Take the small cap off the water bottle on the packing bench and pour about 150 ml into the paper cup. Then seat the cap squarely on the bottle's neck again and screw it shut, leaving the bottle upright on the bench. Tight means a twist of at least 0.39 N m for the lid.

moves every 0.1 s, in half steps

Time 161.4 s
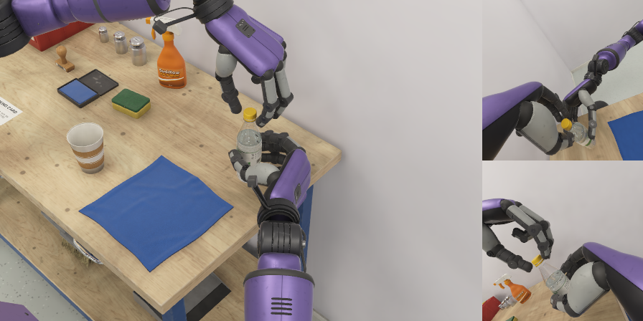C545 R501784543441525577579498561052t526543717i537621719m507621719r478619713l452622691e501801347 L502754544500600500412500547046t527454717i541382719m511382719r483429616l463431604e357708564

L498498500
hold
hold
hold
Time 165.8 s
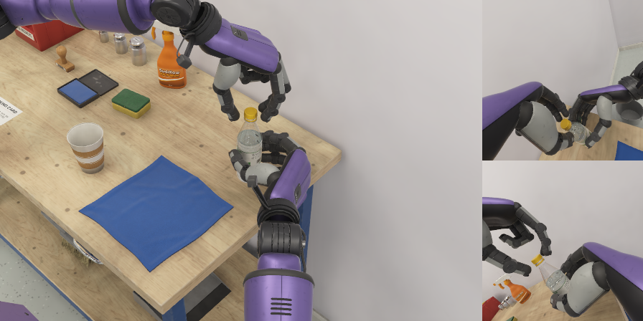C545 R502784543442525577580499561052t527543717i537621719m508621719r478619713l452622691e501801347 L501754543498600502401499488045t526454717i542382719m511382718r483430616l462431603e352699567

L496498502494556496500l501501501
L498494502496556496500l501501501
L496502500496556498500
L498502498496550498500
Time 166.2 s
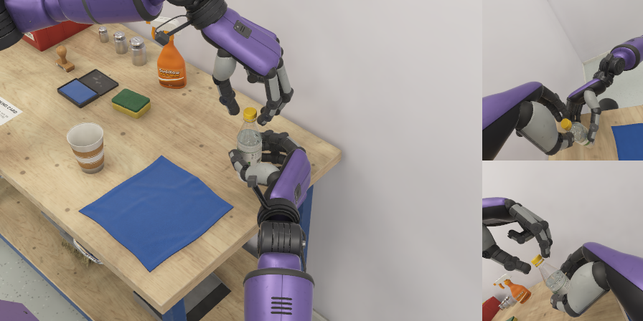C545 R502784543442525577580498561052t526543717i537621719m508621719r478619713l452622691e501800347 L501754544499600501405499532045t526454717i542382719m511382718r483430616l463432604e353706567

L498500498496538498500
L498498496498524498500
hold
L498498498500500500500
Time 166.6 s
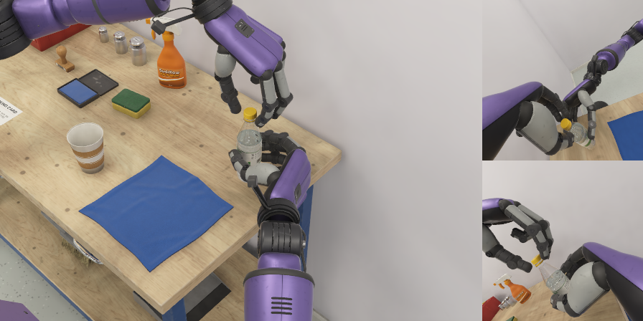C545 R501784543441525577579498561052t526543717i537621719m508621719r478619713l452622691e501800347 L501754544500600500412501547045t526454717i542382719m511382718r483430616l463432604e357710565

hold
hold
hold
L498498498500498500500t500498500i500501500m500501500
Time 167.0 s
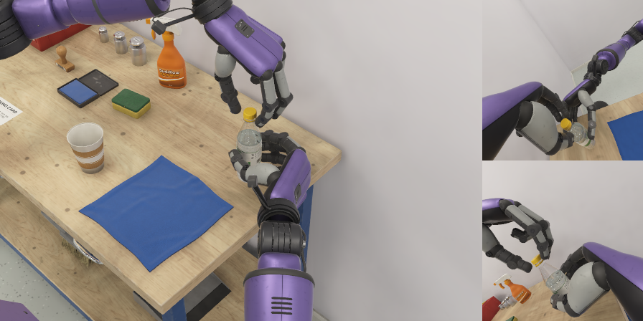C545 R501784543441525577579498561052t526543717i537621719m508621719r478619713l452622691e501800347 L501754544500600500412500547045t526454717i542382719m511382718r483430616l463432604e357710565

L498498496t500496500i500504500m500503500
L498496496500498500500m500503501
L498496496500496500500t500496500i500504500m500503500
Lt500497500i500504500m500504500
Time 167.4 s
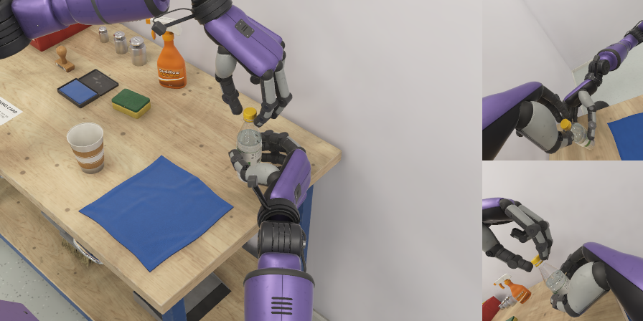C545 R501784543441525577579498561052t526543717i537621719m508621719r478619713l452622691e501800347 L501754543500600500411500545037t527449717i542387719m511385719r483430616l463432604e357710565

L498498496t500497500m500505500
Lt500497500i500504500
Lt500497500i500504500m500504500
Lt499497500i500504500m500505500
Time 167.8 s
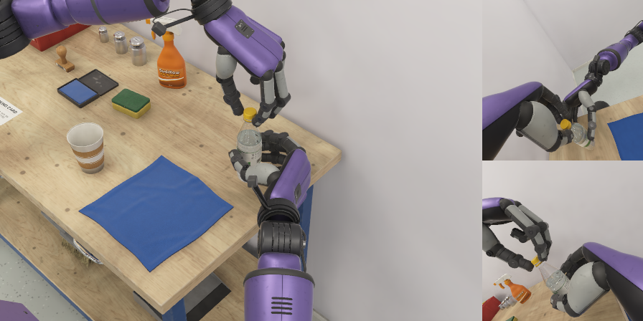C545 R501784543441525577579498561052t526543717i537621719m508621719r478619713l452622691e501800347 L501754543500600500411500545028t527446717i542392719m511391719r483430616l463432604e357710565

Rt500538488r500495499 L498498498500496500500t499497500i499504500e517500485
L498498498500488500500t500497500i499504500m500504500
L498496498500476500500t500501500i499500500m500505500
L498496498500460498500t501494498i500502499m500503499r499500499l500500499
